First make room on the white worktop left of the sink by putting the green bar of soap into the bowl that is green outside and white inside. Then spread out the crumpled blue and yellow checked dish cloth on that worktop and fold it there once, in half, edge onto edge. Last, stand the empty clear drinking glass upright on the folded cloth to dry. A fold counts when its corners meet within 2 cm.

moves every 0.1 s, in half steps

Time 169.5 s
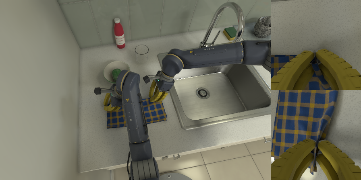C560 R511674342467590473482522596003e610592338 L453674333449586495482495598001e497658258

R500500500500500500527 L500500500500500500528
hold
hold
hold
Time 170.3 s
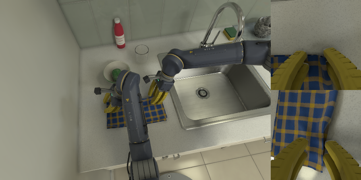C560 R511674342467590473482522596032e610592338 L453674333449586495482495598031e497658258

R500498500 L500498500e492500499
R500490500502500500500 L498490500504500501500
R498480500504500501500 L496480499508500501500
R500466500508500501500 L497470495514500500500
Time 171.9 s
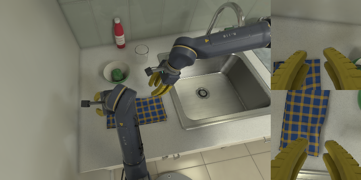C560 R511650343463593493483500598032e615572339 L448653326447579531484454588031e491666247

R503516482508500501500 L501514492503502494500
R507526471512500502500 L502522486506504491500
R510532465516498503500 L505528485508508489500
R511536459518498503500 L503532482508508487500
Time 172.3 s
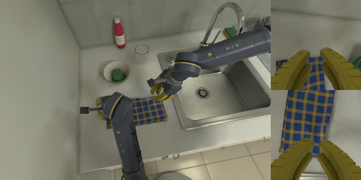C560 R513655337462592501482491598010e617573339 L449657324452580536484452586019e491670242

R512540455518500503500 L503534480509508485500
R510542455518500503500 L504536478509510485500e484526451
R509540457518500503500 L504534476510510488500
R508534465516500503500 L504532476508506489500
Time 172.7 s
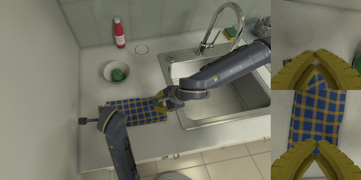C560 R515665327459590515482476596000e616577339 L450665318464581546485447583000e488675231

R506532475510500502500 L506530479506504491500
R503528484506500501500 L504528478
R502526488 L502526478500502498500
R503524494 L503522480500502498500
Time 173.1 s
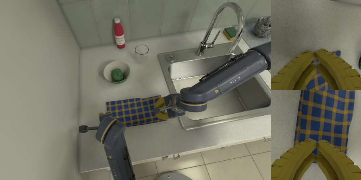C560 R516670323459589518482473595000e615583339 L451671314467582548485446583000e487679223

R502522498 L501518480
R502520498 L501518482
R500516498e494506499 L500516488
R500512500 L501512492
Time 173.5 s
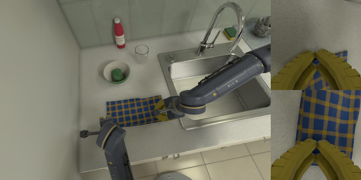C560 R516675323459589518483473595000e615586338 L451674311468582548485446583000e487681217

R500508500 L501508494
R500504498 L501502496
R499500496 L498500498
R497500491 L496500497
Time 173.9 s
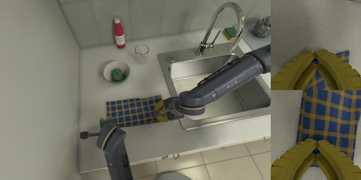C560 R516676322459589518482473595000e614586338 L451675309468582548485446583000e487681216

R498500489
R498500489 L498500498
R498500489 L497500495
R497500491
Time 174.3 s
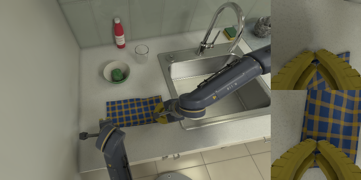C560 R516676320459589518482473595000e613587338 L451675309468582548485446583000e486681215

R497500493
hold
hold
hold
R500490502 L500490500
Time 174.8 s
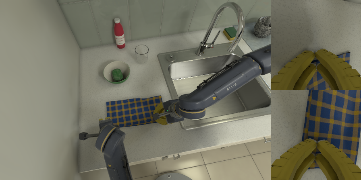C560 R515676320459589518482473595000e613587338 L451675309468582548485446583000e486681215

R499480504 L500480498
R499468508 L499468492502498500500
R497458516 L500462486504498503500
R495450530498500500500 L499458471505496507500
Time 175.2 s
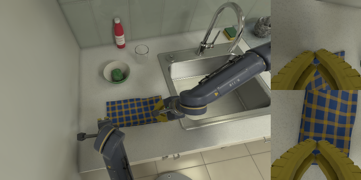C560 R515669321459589518482472595000e614582339 L451669307467581549484444582000e489681218

R493448543496500499500 L499458459507494509500
R490446557496500499500e508448499 L498458449509494510500
R489446563494500499500 L499460445511494510500
R490450561494500499500 L497464443510492512500
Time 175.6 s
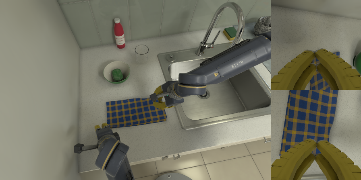C560 R513658333459590515482476595000e616572339 L451660297460575553485438577000e491682214

R490454557496500499500 L499466447510492512500
R492464545496500499500 L499472457509494510500
R494474534 L499480471505496505500
R497486518 L498490486504498503500
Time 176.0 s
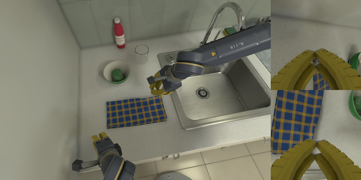C560 R511650342460591513482479596000e616567338 L451654288453569555487432572000e492684207

L499498496
hold
hold
R499496518498510502540 L500500500498500500540
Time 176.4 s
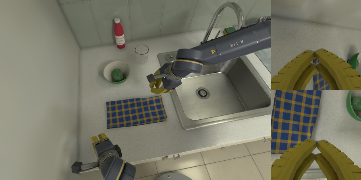C560 R511649343460591513482479596000e616567338 L450653287452568556487432572000e491684206

R498490538497522506540 L500500500500500500540
R496482562496536510540 L500500500500500500540
R493476576494546511540 L500500500500500500540
R493474592494552513540 L500500500500500500540
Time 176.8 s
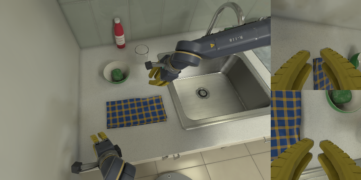C560 R510645356458589519507482598018e617568338 L450653287452568555487432572025e492684207

R491478600496556513540e486504502 L500500500500500500534
R486484605496556513540
R483488613496552513540
R482496619496550513540
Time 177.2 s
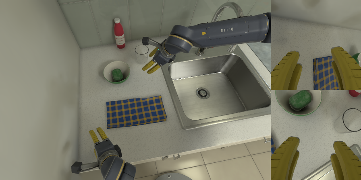C560 R507642378460586532547489588072e612571339 L450653286452568555487432572061e492684207

R480500618496550512539
R479504612496546510500
R480502606498542510500
R484502584501532508500
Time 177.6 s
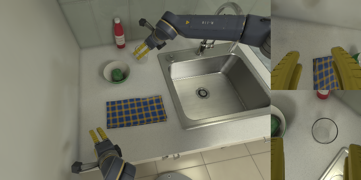C560 R502642403466585540574498567110e597577337 L450653287452568555487432572061e492684207

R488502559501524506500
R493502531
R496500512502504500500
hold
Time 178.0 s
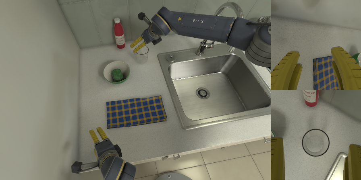C560 R501642411468584543581501558110e589580336 L450653287452568555487432572061e492684207

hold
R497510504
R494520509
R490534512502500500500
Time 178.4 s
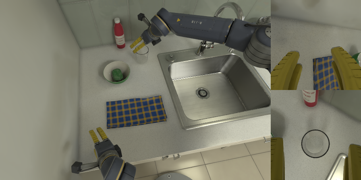C560 R500644412469584544581500558110e587581335 L450653287452568555487432572061e492684207

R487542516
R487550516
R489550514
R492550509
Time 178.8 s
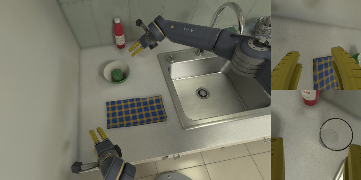C560 R498654415468584544581500558110e580589332 L450653287452568555487432572061e492684207

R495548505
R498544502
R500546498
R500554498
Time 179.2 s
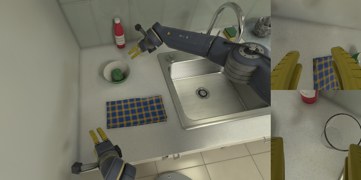C560 R497660416470582548582496558110e576593331 L450653286452568556487432572061e492684207

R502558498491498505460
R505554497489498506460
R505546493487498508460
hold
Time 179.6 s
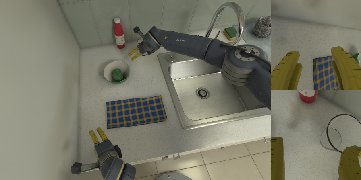C560 R496662417472581551581492558110e574594330 L450653286452568556487432572061e492684207

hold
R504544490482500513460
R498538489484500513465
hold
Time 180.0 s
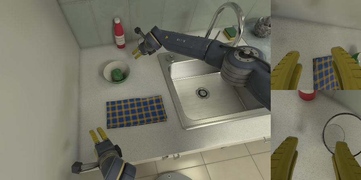C560 R497665416471583548581495558061e574596329 L450653286452568556487432572061e492684207

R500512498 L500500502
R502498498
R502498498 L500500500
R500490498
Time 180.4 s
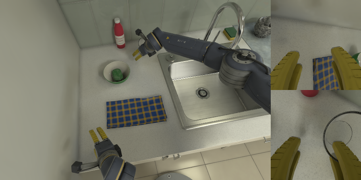C560 R497667416469584545581499558061e574598329 L450653287452568555487432572061e492684207

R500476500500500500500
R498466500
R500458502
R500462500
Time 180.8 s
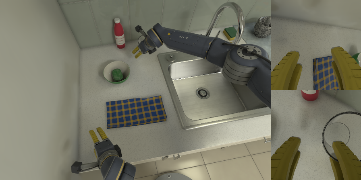C560 R497661416468584545581500558061e576594331 L450653287452568555487432572061e492684207

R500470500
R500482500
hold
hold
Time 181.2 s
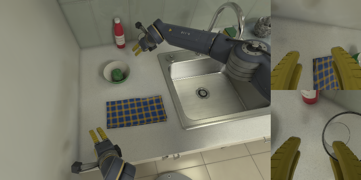C560 R497657416468584544581500558061e578591331 L450653287452568555487432572061e492684207

hold
R501502496500500500500
R502506490498500500500
R503510484496500499500
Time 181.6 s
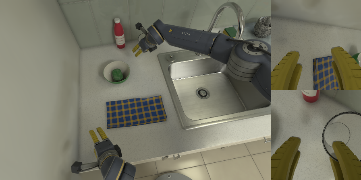C560 R497658414468584543581501558061e578591332 L450653287452568555487432572061e492684207

R501512480494500499500
R504514476494500499500
R504514474492500499500
R505510472492500499500
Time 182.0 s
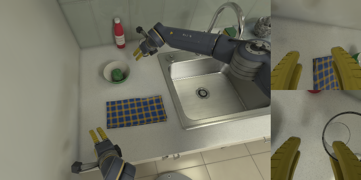C560 R498661409469587538582504558061e581592333 L450653287452568555487432572061e492684207

R501508468492498499500
R504504466492498499500
R504504466492500499500
R504502464492500497500
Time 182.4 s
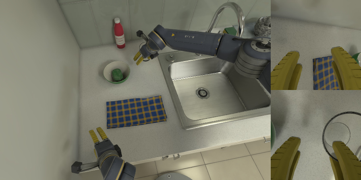C560 R499663402470590533581506558061e585591334 L450653287452568556487432572061e492684207

R504502464490500496500
R506502466490500498500
R504502466492500499500
R504502466492500499500
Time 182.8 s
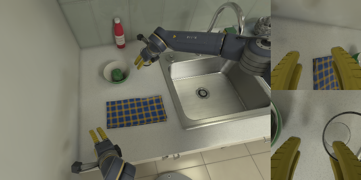C560 R500664394471592527582509557061e588589335 L450653287452568555487432572061e492684207

R501502468492498499500
R504502476494500499500
R503500484496500499500
R501498492
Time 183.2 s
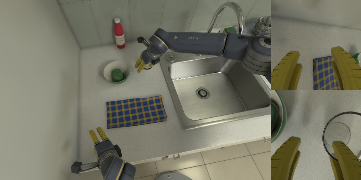C560 R500664390472593523582511557061e591589335 L450653287452568555487432572061e492684207

hold
hold
R500500500
R500504500
R500508500
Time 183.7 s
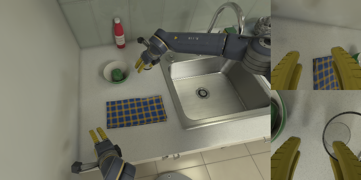C560 R500665389472593522581511557061e591589335 L450653287452568555487432572061e492684207

R500510500
R500512500
R500500500
hold
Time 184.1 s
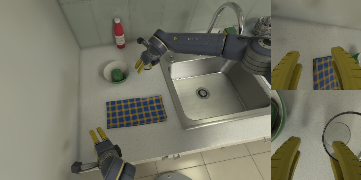C560 R500665389472593522582511557061e590589335 L450653287452568555487432572061e492684207

hold
hold
hold
hold
R500498500496500497500
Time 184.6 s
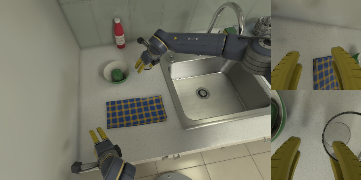C560 R500665389472593522581511557061e591589335 L450653287452568555487432572061e492684207

R500500498493500495500
R500500498489500492500
R502500498486500489500
R500500498484500487500
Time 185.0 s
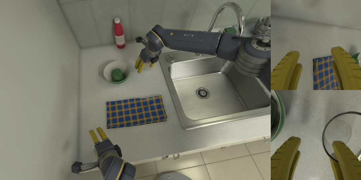C560 R501665389477596514582511556061e584589334 L450653287452568555487432572061e492684207

R500500498486500487500
R500500500487500492500
R500500500491500494500
R500498498495500495500
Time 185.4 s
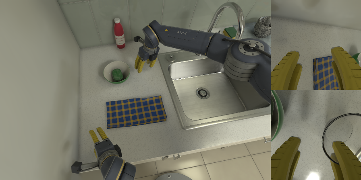C560 R501665389484599505583511555061e575589331 L450653287452568555487432572061e492684207

R500490498
R502484500
R504480501
R504474499
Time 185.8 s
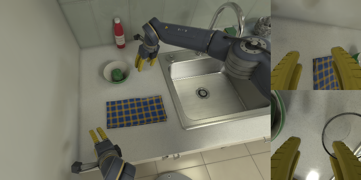C560 R501662389485599504583511555061e574587331 L450653287452568555487432572061e492684207

R504468499
R504462499
R504460499
R504458499
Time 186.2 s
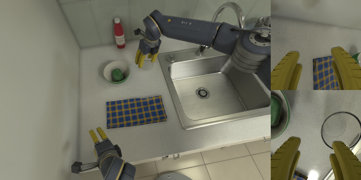C560 R502654388485599505583510555061e578582332 L450653287452568555487432572061e492684207

R504460499
R504466499
R502474498
R502488500
